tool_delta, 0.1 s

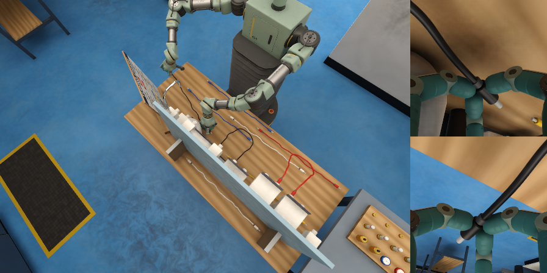R -330 1221 927, -30 93 20, -70 -7 -71, 9, tips 0 -15 132, 9 8 131, -5 9 130. L -48 1266 477, -3 95 -32, 86 19 48, 9, tips 0 16 131, 8 -7 130, -5 -9 129. Base. Camera 1301, -5 94 33, 100 5 0

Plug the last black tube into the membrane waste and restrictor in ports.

R500500500500500500491t500511494i492493493m504491494 L497502490498500500491t500488494i490509492m507510493
